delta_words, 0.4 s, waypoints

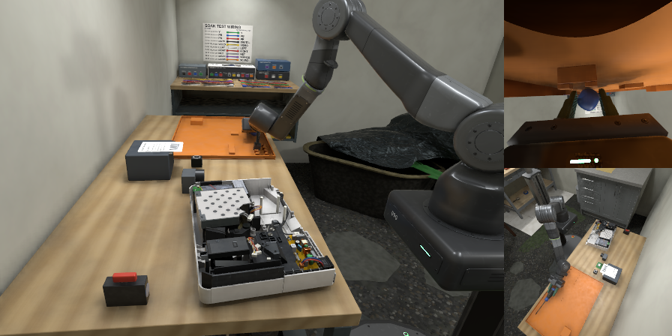R 25 358 1160, -9 47 88, -99 0 -11, 40. Camera 379, 2 41 91, 100 -5 0

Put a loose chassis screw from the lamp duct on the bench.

R up 3 open 6
